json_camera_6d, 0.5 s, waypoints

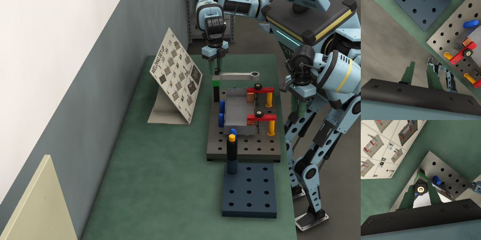R 152 -213 1924, 8 81 58, 75 -43 50, 32. L 411 -31 1571, 7 81 58, -39 -52 76, 31. Base. Camera 1165, -7 -81 -59
{"right": {"position": [0.152, -0.213, 1.924], "rotation": [-0.652, -0.401, 0.643, 0.754, -0.429, 0.498], "gripper": 0.032}, "left": {"position": [0.411, -0.031, 1.571], "rotation": [-0.917, 0.282, -0.281, -0.392, -0.516, 0.762], "gripper": 0.031}, "base": [0.000, 0.000, 0.000]}

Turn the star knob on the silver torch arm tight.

{"right": {"position": [0.153, -0.213, 1.923], "rotation": [-0.473, -0.485, 0.735, 0.878, -0.331, 0.347], "gripper": 0.021}, "left": {"position": [0.412, -0.031, 1.571], "rotation": [-0.917, 0.282, -0.281, -0.392, -0.516, 0.762], "gripper": 0.031}, "base": [0.000, 0.000, 0.000]}
